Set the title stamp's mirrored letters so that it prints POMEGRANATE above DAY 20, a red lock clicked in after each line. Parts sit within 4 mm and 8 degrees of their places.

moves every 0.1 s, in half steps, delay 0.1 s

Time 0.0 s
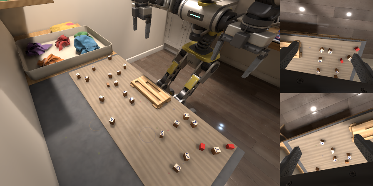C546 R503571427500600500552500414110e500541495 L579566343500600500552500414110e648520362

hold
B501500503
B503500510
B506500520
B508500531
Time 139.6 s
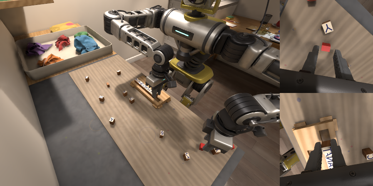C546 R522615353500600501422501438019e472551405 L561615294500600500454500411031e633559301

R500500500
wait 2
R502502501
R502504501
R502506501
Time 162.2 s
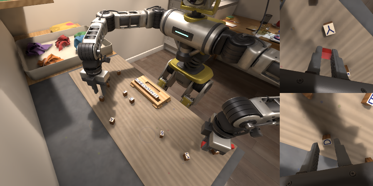C546 R454614355499600500596500472031e458557428 L562617294500600500459500409019e633560301

L477450536500510500500
L462466557500514500500
L451480574500518500500
L446492580500520500500
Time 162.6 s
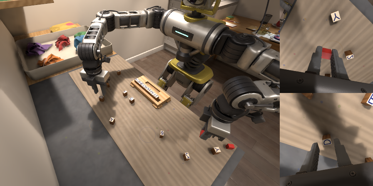C546 R454614355499600500596500472031e458557428 L557607301500600500454500411019e628560298

L445500584500522500500e420500471
L443502586501522498500
R500502500 L442500584502522501500
L445500584502522501500
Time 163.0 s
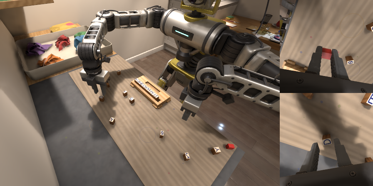C546 R454614355499600500596501472031e458556428 L545606320501600499440500420019e610560292

L445500584502520501500
L443504583500520500500e390498503
L447510578500520500500
L458526562502516501500
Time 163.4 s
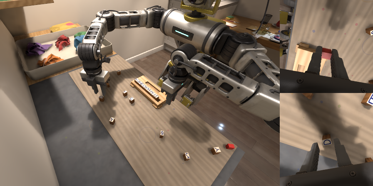C546 R454614355499600500596501472031e458557427 L532606338500600500428500431019e586561291

L474542541502510501500
L487542518
L496532505500502500500
L500516500
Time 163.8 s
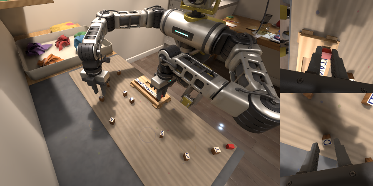C546 R454614355499600500596500472031e458557427 L526614348500600500422500437019e573565294

hold
L500500500
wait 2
L499500502
L497502503
L497504503
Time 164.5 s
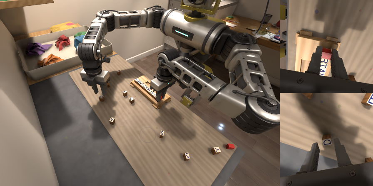C546 R454614355499600500596500472031e458557428 L526616348500600500422500438019e573566295

L497504503
L497504503
hold
L500504500
